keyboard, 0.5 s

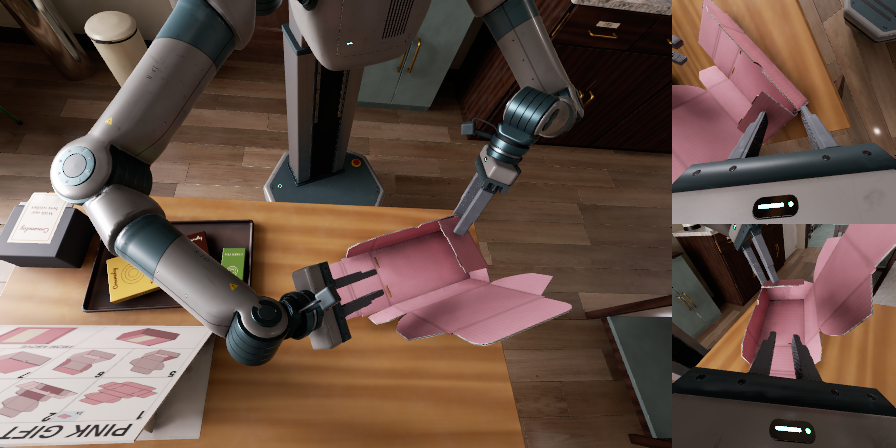R 133 576 153, 74 53 40, 33 23 -92, 30. L 354 596 313, -16 89 -43, 32 46 83, 62. Base. Camera 1482, 10 90 44, 99 -11 0

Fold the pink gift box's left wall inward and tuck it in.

R> a10 f37 s67 i11 e1 j1 L> x1
